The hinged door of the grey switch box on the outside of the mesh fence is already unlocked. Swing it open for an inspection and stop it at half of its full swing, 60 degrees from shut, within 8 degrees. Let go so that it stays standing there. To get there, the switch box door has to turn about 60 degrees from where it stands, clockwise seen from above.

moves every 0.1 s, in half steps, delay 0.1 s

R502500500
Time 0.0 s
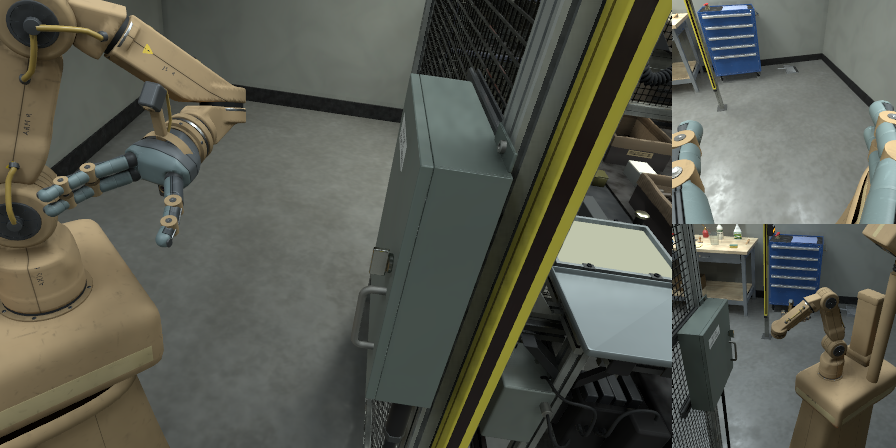C535 R455573349471517406404498529106t500437622i510562623m490562623e428538385

R504502502504498508500t500506500i500494500m500494500
R508504506509494518500t500512500i500489500m500489500
R512508512515488533500t500511500i500489500m500489500
R515510517520482545500t500510499i500490499m500490499
R519512523526476557500t500507499i500490499m500490499
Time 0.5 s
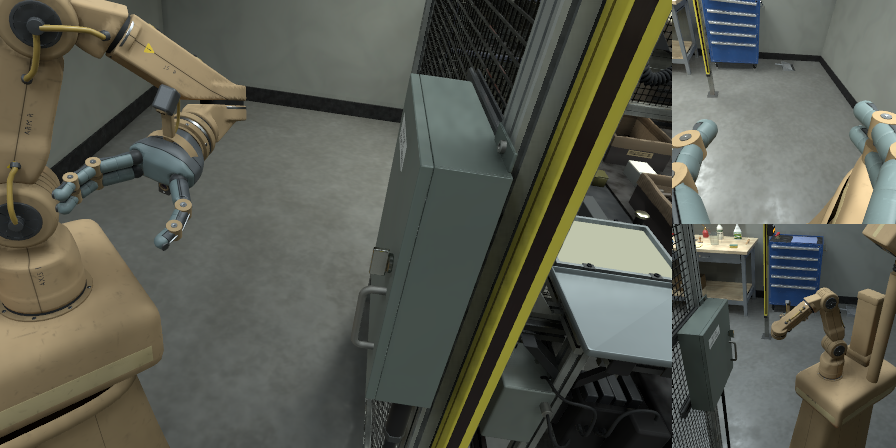C535 R456574351474520405405478521089t500448623i510551624m490551624e428538386

R521516527529470569500t500506500i500489500m500489500
R523518531533462577500t500505500i500489500m500489500
R525520533535456585500t500506500i500495500m500495500
R527520535535450587500t500507500i500496500m500496500
R529520535535446587500t500499500
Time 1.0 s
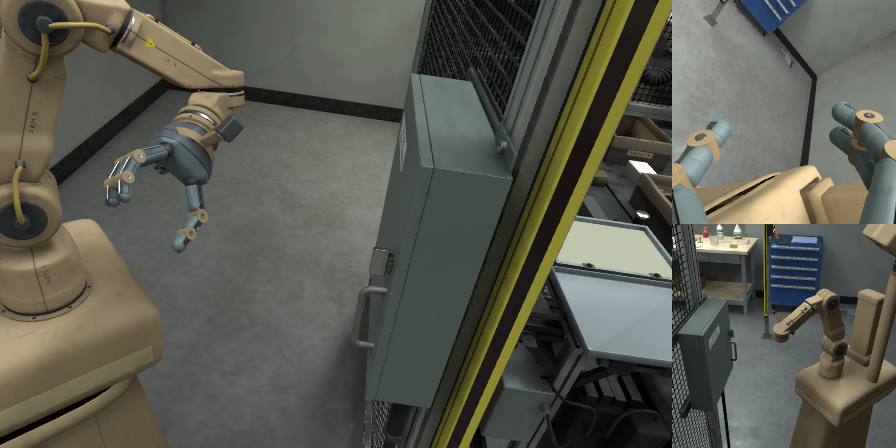C535 R462579359488532406444420479066t500457622i510538623m490538623e428538388

R527520535533442585500t500507500i500490499m500490499
R527520535529440581500t500501500i500499500m500499500
R527520535527436577500t500504500
R527520535525432575500t500502500
R527520535521428569500
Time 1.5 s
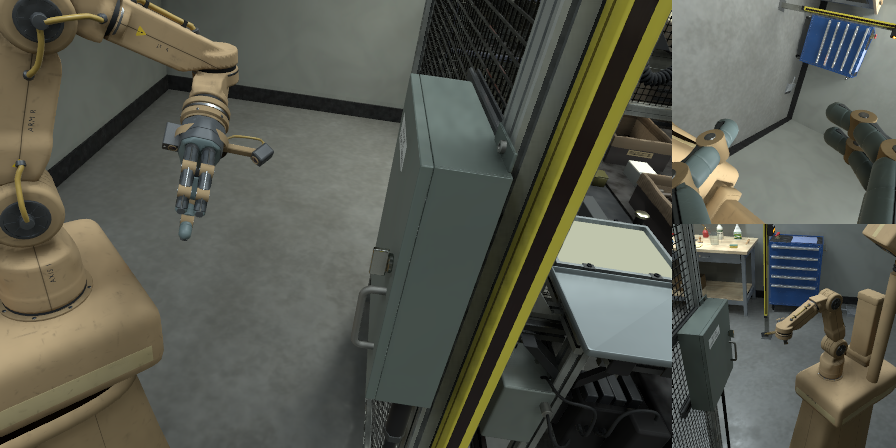C535 R469585370506554416535420451059t500462622i510535623m490535623e425538388

R529520533519426565500
R529520533518422561500
R527520533516418555500
R527520533514416549500
R527520533510416544500
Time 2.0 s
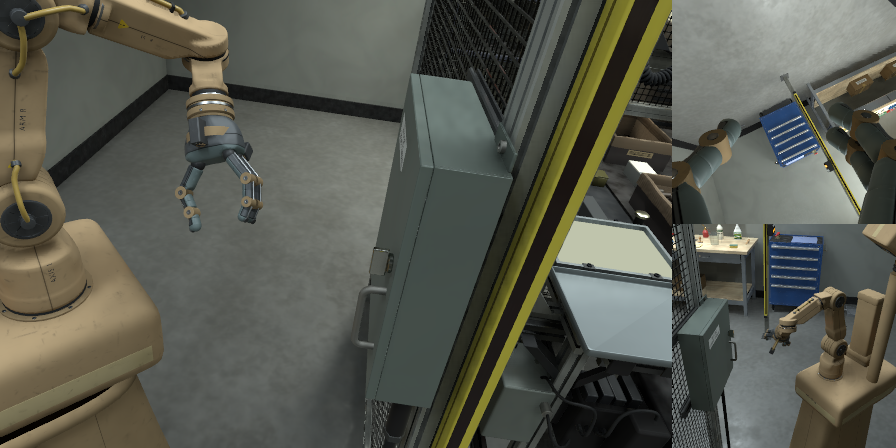C535 R476591380524574437593465494058t500463622i510536623m490536623e422537386

R527522533506414538500
R527522533505412530500
R527520533503410524500
R527520533499410518500
R527520533498414510500
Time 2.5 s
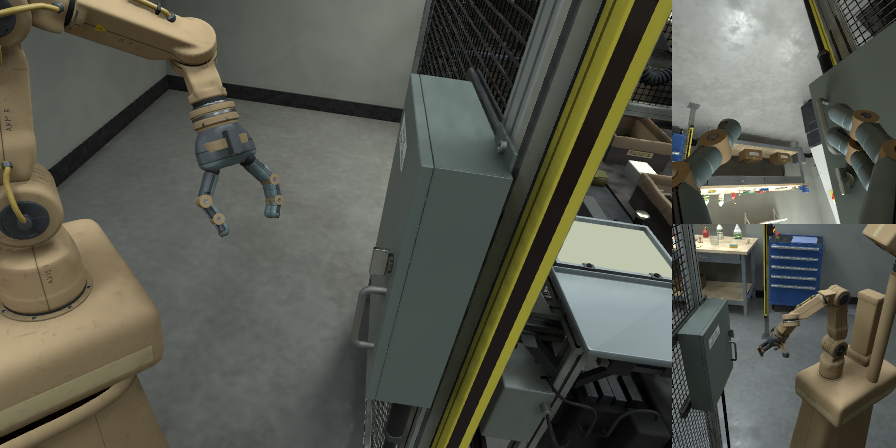C535 R483597390540585466574492567058t500463622i510536623m490536623e417536382

R525520529496422504500
R521518525494432500500
R519514521494444498500
R515510517494458496500
R512508512496468496500
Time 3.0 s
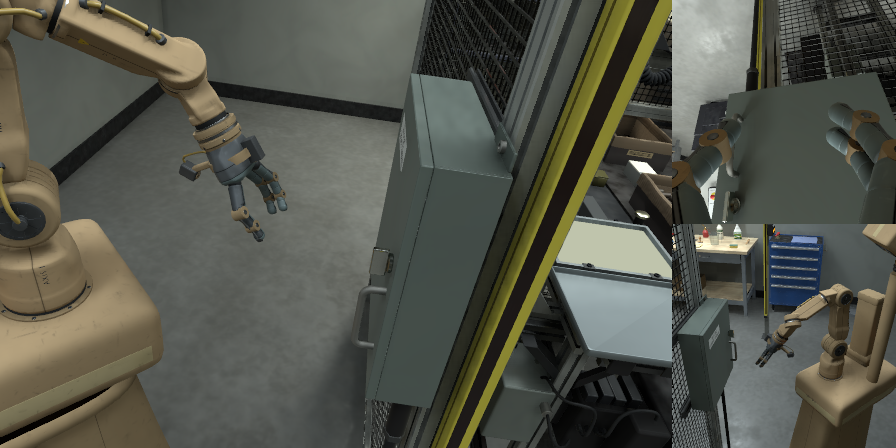C535 R488602398552585491519499598058t500463622i510536623m490536623e414536380

R508506506498480498500
R506502502
hold
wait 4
R504502498
hold
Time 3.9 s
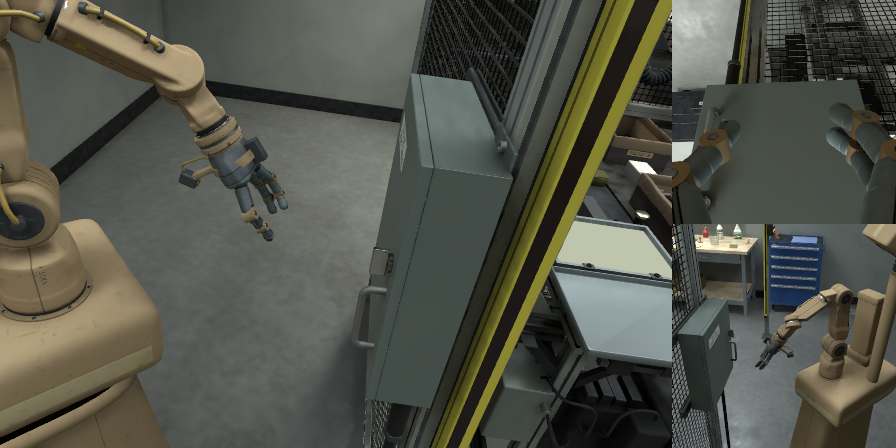C535 R489603400554584496507500600058t500463622i510536623m490536623e414536380

hold
R504502498i500499500m500499500
R511504484500504500500t500506500i500494500m500494500
R517508465500508500500t500512500i500488500m500488500
R526514445500510500500t500506500i500496500m500496500
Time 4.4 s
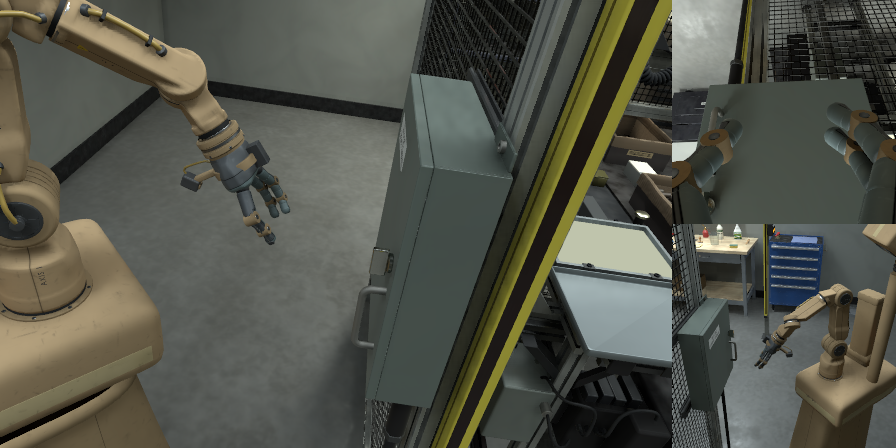C535 R491603397554584495509500600052t500466622i510533623m490533623e414536380

R537518429500512500500t500510498i500492499m500492499
R547522422498514500500t500502500i500498500m500498500
R557524422498516500500t500506499i500496499m500496499
R565524429498514500500t500518495i500486497m500486497
R570524439498512500500t500503500i500497500m500497500
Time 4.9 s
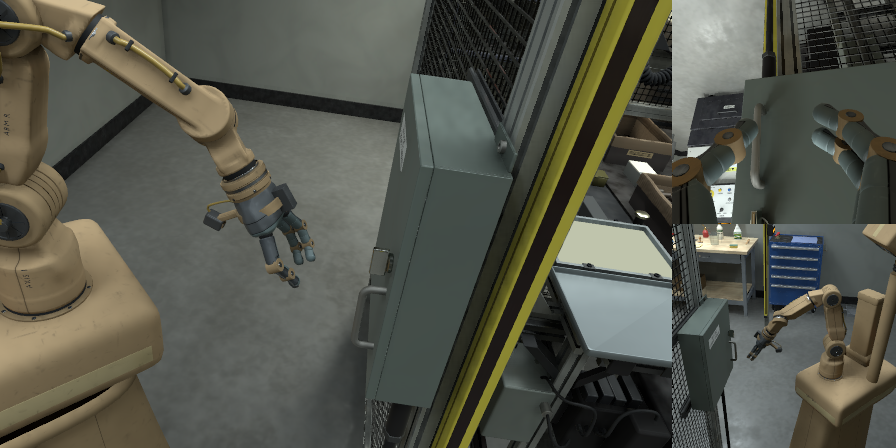C535 R502609378553584489520500598034t500477622i510525623m490525623e424537381

R568522451498510498500t500496501i500501501m500501501
R562520462498508498500
R551514474500506498500
R541512484
R530508489
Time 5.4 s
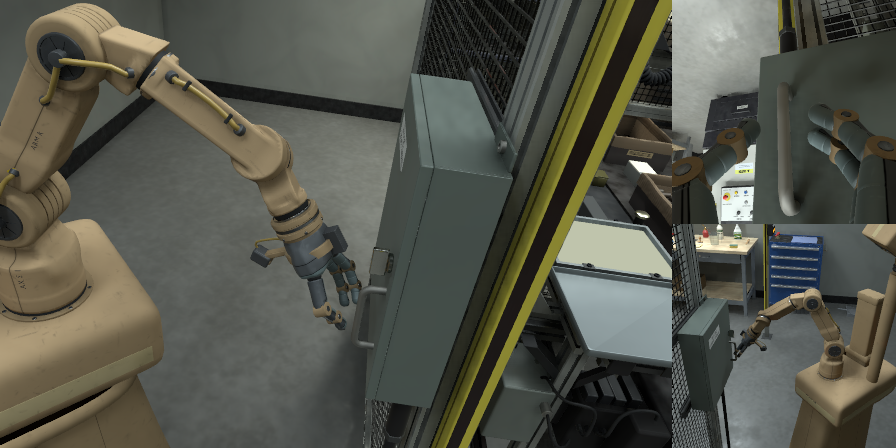C535 R518614368552584486527500596032t500476622i510523623m490523623e440542379

R522506493
R514504495
R510502498498502500500
hold
R502500500500500500500
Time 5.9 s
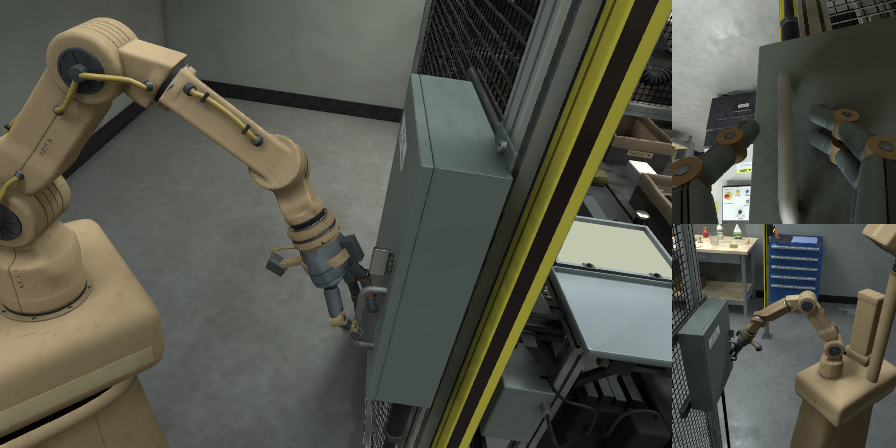C535 R523616366552584484528500596032t500476622i510523623m490523623e445545378

hold
hold
Rt500502500i500497500m500497500
Rt500504500i500495500m500495500
Rt500504500
Rt500504500i500495500m500495500
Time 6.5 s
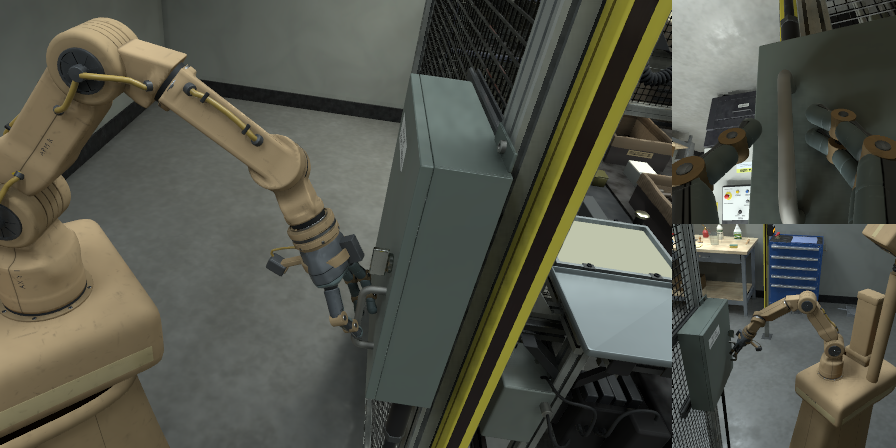C535 R523616366552584485528500596027t500479622i510520623m490520623e445545378

Rt500504500i500495500m500495500
Rt500504500i500495500m500495500
Rt500504500i500495500m500495500
Rt500504500i500495500m500495500
Rt500504500i500495500m500495500
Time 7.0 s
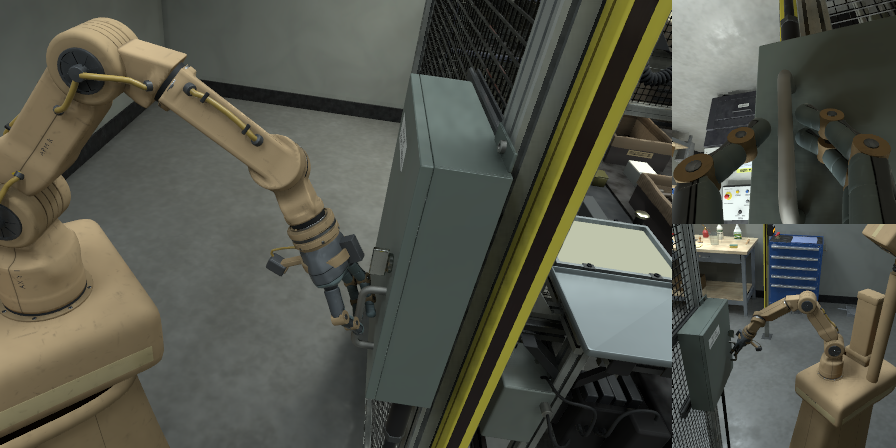C535 R523616366552584485528500596015t500484622i510513623m490513623e445545378

Rt500504500i500495500m500495500
Rt500504500i500499500m500495500
Rt500504501m500495500
Rt500504500i500501499m500495500
Rt500505500m500495500
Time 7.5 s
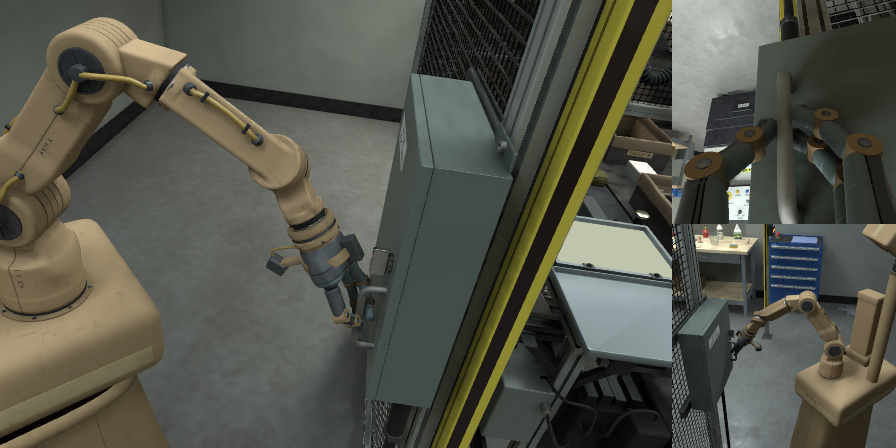C535 R522616366552584485528500596005t500490622i510511624m490507623e445545378

Rt500505497i500494498m500497498
Rt500509495i500489496m500494496
Rt500509495i500489496
R502500502i500489497m500495498
R498500504t500509496m500497499
R492500506500504500500
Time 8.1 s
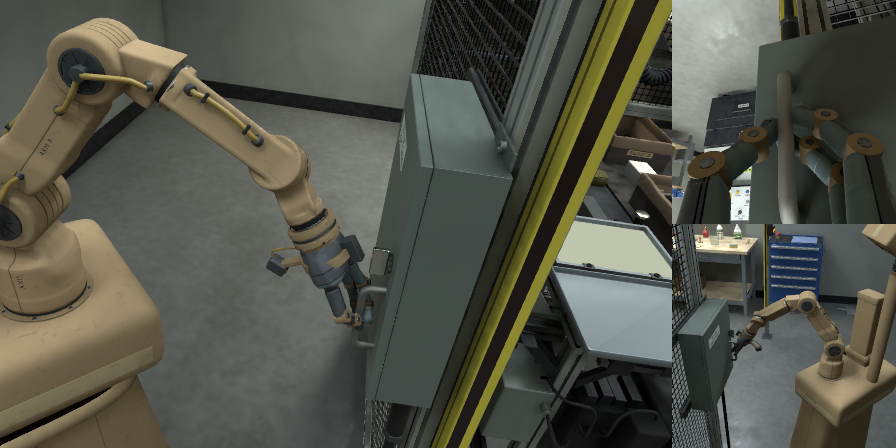C535 R523616366552584485528500596000t500492622i510510623m490500621e445545378

R488500506500506500500t500510495i500490496
R480500507500508500500t500511495i500489496
R472500511500510500500t500513493i500488495m500496498
R461500514500514502500t500514493
R455500518500518502500i500487494m500495497
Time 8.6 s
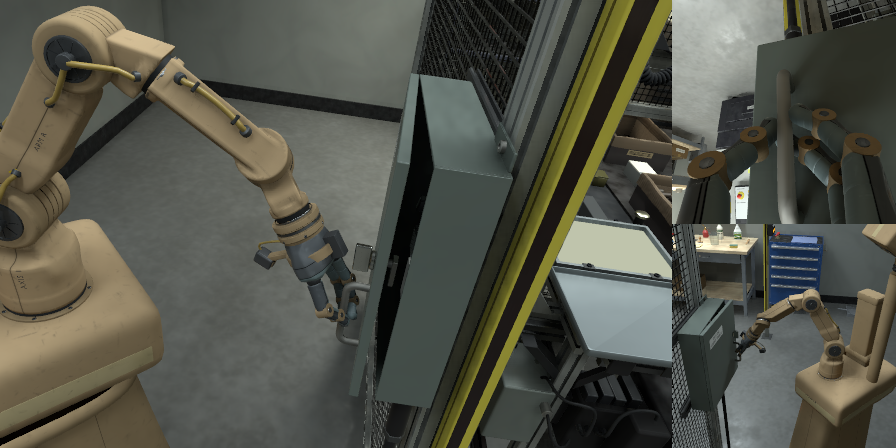C535 R516616368551584481535500594000t500492622i510510623m490500621e441543379

R449500524500520502500t500515492i500486494m500495498
R443500530500522502500
R439500536502526502500m500495497
R438500542502526502500
R442500546500526502500
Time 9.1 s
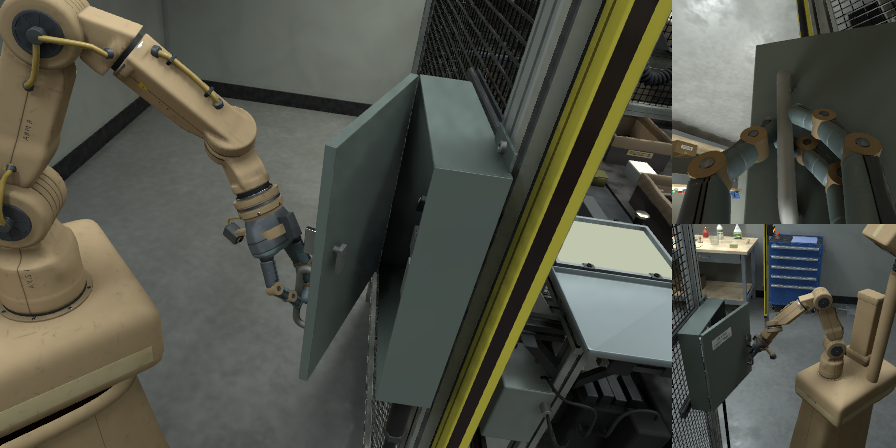C535 R501616375545585472554499584000t500492622i510509623m490499620e432539383

R444500548500526504500
R448500550502526504500
R452500554502526502500
R454500558502526502500
R458500560502526504500
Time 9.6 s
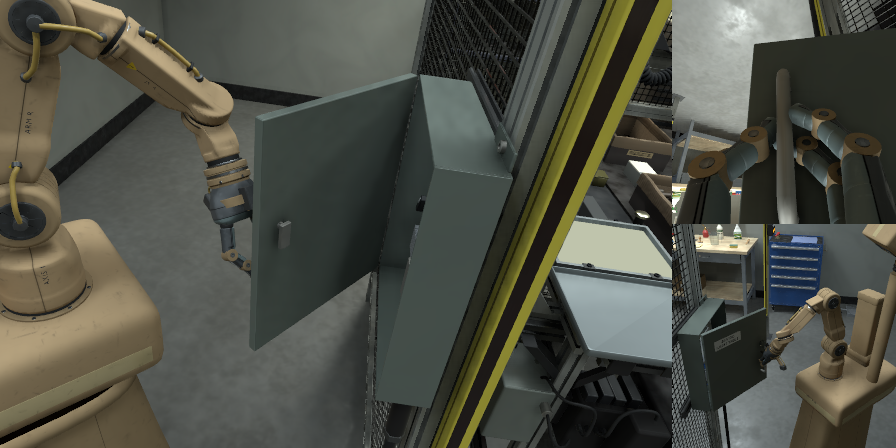C535 R486615386537585463571500571000t500492622i510509623m490498620e426538387

R462500561502526504500
R468500559504524502500
R474500555504522502500
R480500549502518502500
R484500541502516502500
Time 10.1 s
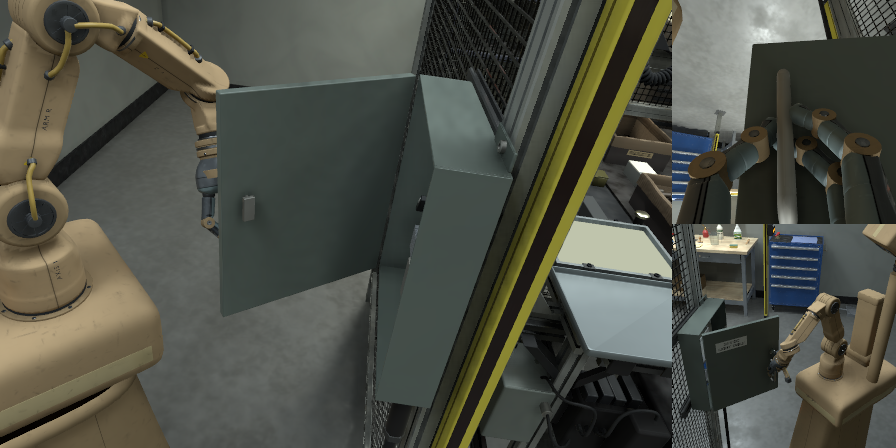C535 R475615403526586456586500551000t500492621i510510623m490498620e428539394

R489500534502514502500
R493500524502510502500
R497500516
R500500508500502500500
hold
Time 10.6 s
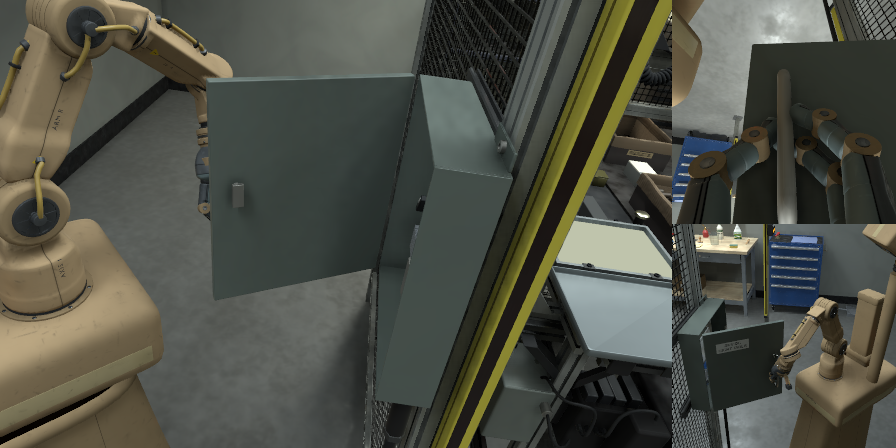C535 R472615410522587455590500543000t500493621i510510623m490498619e430542399

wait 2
Rt500507497i500493497m500498499
Rt500499500i500499500m500499500
Ri500501500m500501500
Rt500499500i500501500m500502500
Rt500499500i500502500m500503500
Rt500498500i500503500m500503500
Rt500490500i500508500m500514502
Rt500485500i500512500m500520503
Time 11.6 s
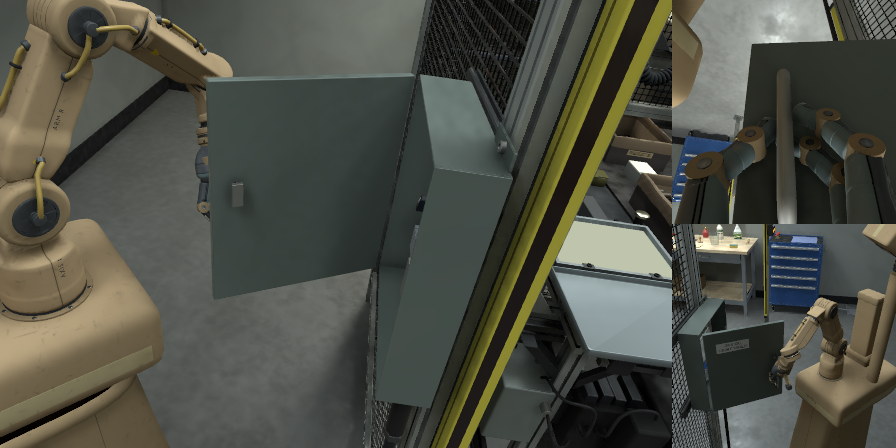C535 R472615411522586455590500543002t500490622i510512624m490500620e430542400

Rt500485500i500513499m500522502
Ri500508499m500515501
Rm500509501
hold
R500498504
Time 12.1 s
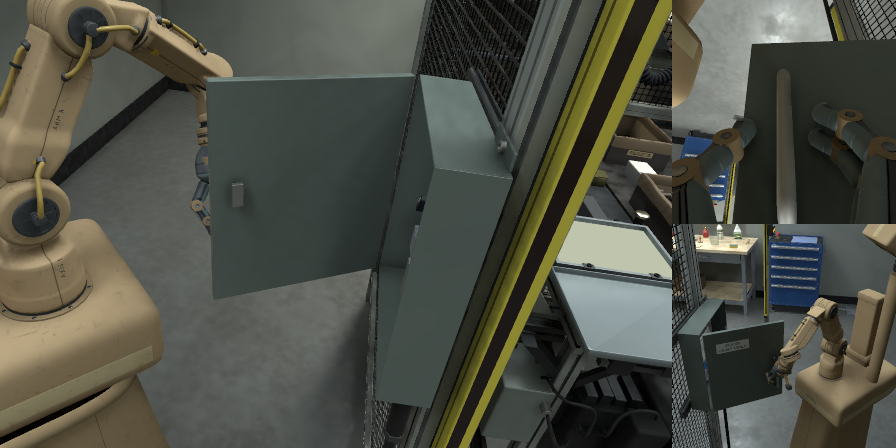C535 R472615411522586455590500543037t500473622i510526623m490524623e430542400

R495496514
R489492530
R482486543
R478482551
R476482557
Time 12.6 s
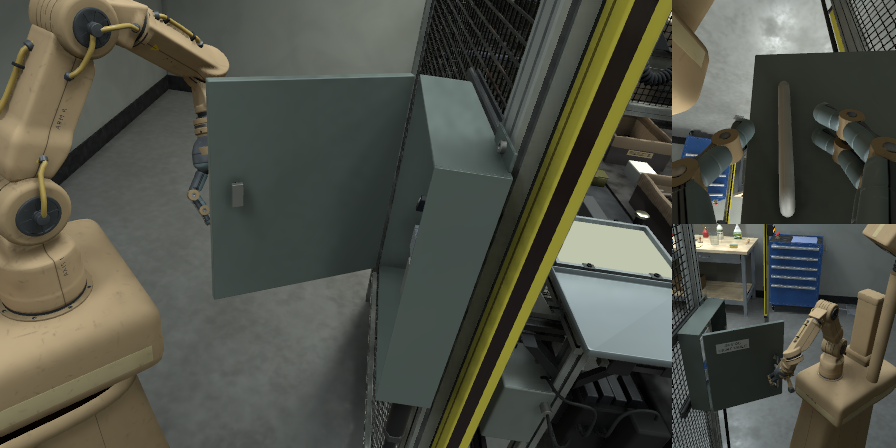C535 R469613417522586454590500543039t500473622i510526623m490526623e429543402

R476482557
R478482555
R482484545
R487490533
R493494520
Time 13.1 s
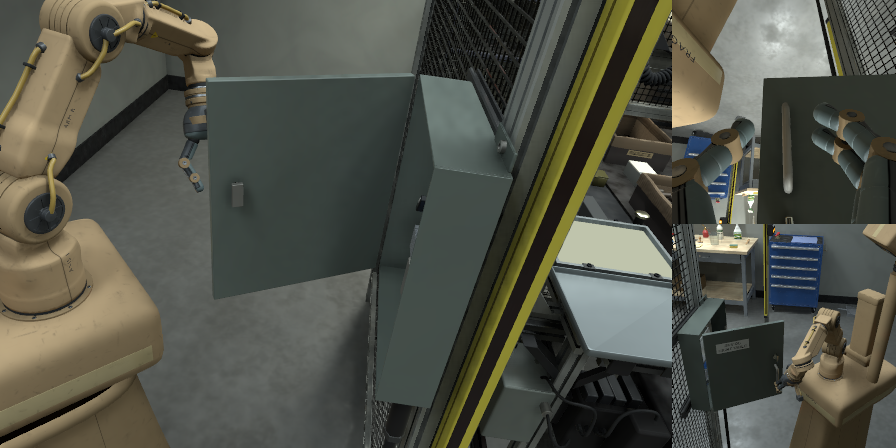C535 R462608432522586454590500543039t500473622i510526623m490526623e428547410

hold
hold
hold
hold
R502500500
